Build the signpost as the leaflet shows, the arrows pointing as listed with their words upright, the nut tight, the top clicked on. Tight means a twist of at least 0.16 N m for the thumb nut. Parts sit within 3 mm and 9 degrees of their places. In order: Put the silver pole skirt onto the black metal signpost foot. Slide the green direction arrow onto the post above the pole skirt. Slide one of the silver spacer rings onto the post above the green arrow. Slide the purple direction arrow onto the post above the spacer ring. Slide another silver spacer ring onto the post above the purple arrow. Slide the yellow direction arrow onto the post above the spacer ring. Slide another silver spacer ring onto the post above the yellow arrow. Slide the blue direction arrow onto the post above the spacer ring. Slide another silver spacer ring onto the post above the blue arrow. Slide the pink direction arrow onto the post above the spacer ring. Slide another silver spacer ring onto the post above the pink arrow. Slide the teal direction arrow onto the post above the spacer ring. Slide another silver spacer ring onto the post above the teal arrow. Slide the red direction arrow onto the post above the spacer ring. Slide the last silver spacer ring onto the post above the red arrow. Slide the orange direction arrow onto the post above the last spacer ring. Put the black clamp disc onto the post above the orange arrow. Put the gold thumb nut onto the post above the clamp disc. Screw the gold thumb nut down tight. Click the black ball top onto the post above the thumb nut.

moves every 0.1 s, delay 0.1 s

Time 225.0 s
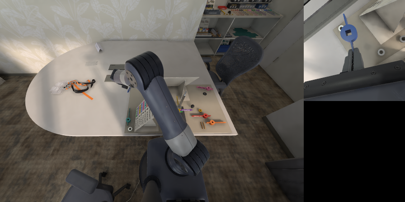C557 R459650388517587546594500465002e495551309 E500556

R499452492500505500500
R499451492500505500500
R501453491500506500500
R507454487500509500500
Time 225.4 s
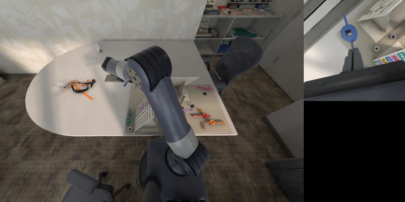C557 R458630385520587545591500458002e499544302 E500556

R514459482500512500500
R522471479500514500500
R527482478500516499500
R531491478500517499500
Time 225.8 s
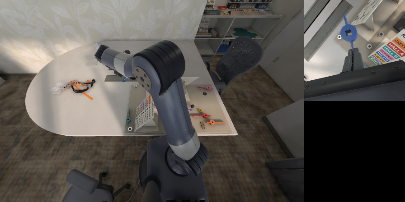C557 R466616377529587540580501440002e505538296 E500556

R533496478500518500500
R533498478500518500500
R534498478500518500500
R534499478500517500500
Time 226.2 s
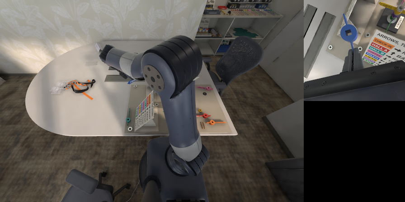C557 R480615367538587531562501421002e511534291 E500556

R535499479499517500500
R536499480499517500500
R538499481500517499500
R541500483500517499500
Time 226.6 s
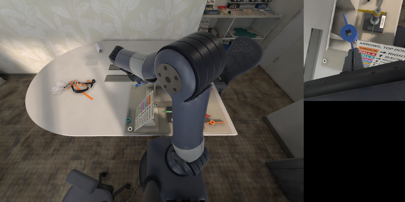C557 R495615359545587520540501408002e518530287 E500556

R545501485500517500500
R546501488500516500500
R547501490500515500500
R542501493500512500500
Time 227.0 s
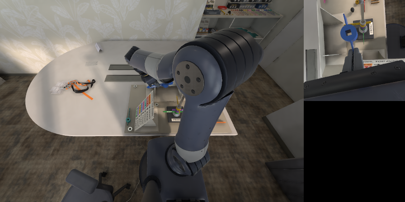C557 R515616353548587509516501401002e525528283 E500556

R537501496500510500500
R529501497500508499500
R523501497500507499500
R517500498500505500500
